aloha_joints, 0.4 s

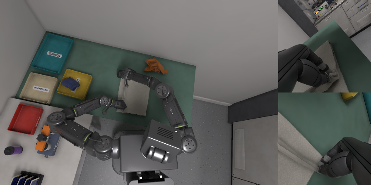R joints 91 -11 -127 53 96 -40 -11, 596 100 36, 24 -40 -88, 32 89 -32, 0, tips 12 31 106, 16 43 106, 4 42 107, -10 38 102, -23 40 92. L joints 63 64 -96 120 116 -37 -65, 333 113 36, -10 -25 -96, 5 96 -26, 0, tips 8 -30 105, 17 -41 105, 1 -44 107, -11 -39 102, -23 -40 92. Torso joints 706. Base. Camera 95 131 1213, 30 -12 -95, -4 -99 11
[1.106, 1.113, -1.681, 2.090, 2.022, -0.643, -1.130, 0.00, 0.008, -0.030, 0.105, 0.017, -0.041, 0.105, 0.001, -0.044, 0.107, -0.011, -0.039, 0.102, -0.023, -0.040, 0.092, 1.586, -0.197, -2.208, 0.917, 1.681, -0.703, -0.199, 0.00, 0.012, 0.031, 0.106, 0.016, 0.043, 0.106, 0.004, 0.042, 0.107, -0.010, 0.038, 0.102, -0.023, 0.040, 0.092, 0.706, 0.000, 0.000, 0.000]

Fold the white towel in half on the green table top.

[1.321, 0.987, -1.760, 2.246, 1.690, -0.635, -0.623, 0.00, 0.015, -0.054, 0.095, 0.016, -0.027, 0.098, 0.004, -0.035, 0.102, -0.010, -0.039, 0.103, -0.023, -0.040, 0.092, 1.663, 0.092, -2.040, 1.207, 1.719, -0.713, -0.292, 0.00, 0.016, 0.057, 0.095, 0.017, 0.029, 0.100, 0.004, 0.034, 0.102, -0.010, 0.039, 0.102, -0.023, 0.040, 0.092, 0.707, 0.000, 0.000, 0.000]
